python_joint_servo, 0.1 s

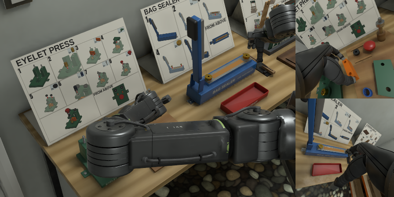R joints 118 6 -100 102 79 -81 98, 466 89 279, 0 0 -100, 100 0 0, 81, tips 13 -10 103, 18 89 104, 3 89 105, -11 90 102, -24 88 86. L joints 58 106 -86 130 36 -54 100, 363 468 88, 10 -10 -99, -68 -73 0, 34, tips 13 -6 105, 13 -67 105, 5 -38 53, -8 -35 48, -18 -34 43. Torso joints 703. Base. Camera -425 475 939, 73 -5 -68, -5 -100 1
right.servo_j([2.062, 0.105, -1.751, 1.781, 1.377, -1.414, 1.707])
right.gripper.move(0.081)
right.move_thumb(0.013, -0.010, 0.103)
right.move_index(0.018, 0.089, 0.104)
right.move_middle(0.003, 0.089, 0.105)
right.move_ring(-0.011, 0.090, 0.102)
right.move_little(-0.024, 0.088, 0.086)
left.servo_j([1.014, 1.849, -1.501, 2.269, 0.626, -0.940, 1.742])
left.gripper.move(0.034)
left.move_thumb(0.013, -0.006, 0.105)
left.move_index(0.013, -0.067, 0.105)
left.move_middle(0.005, -0.038, 0.053)
left.move_ring(-0.008, -0.035, 0.048)
left.move_little(-0.018, -0.034, 0.043)
torso.move(0.703)
base.move(0.000, 0.000, 0.000)

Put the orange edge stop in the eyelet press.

right.servo_j([2.055, 0.104, -1.758, 1.786, 1.367, -1.408, 1.717])
left.servo_j([1.107, 1.844, -1.576, 2.302, 0.621, -1.108, 1.897])
left.gripper.move(0.018)
left.move_thumb(0.014, -0.029, 0.101)
left.move_index(0.015, -0.045, 0.100)
left.move_ring(-0.008, -0.036, 0.047)
left.move_little(-0.018, -0.035, 0.042)
torso.move(0.708)
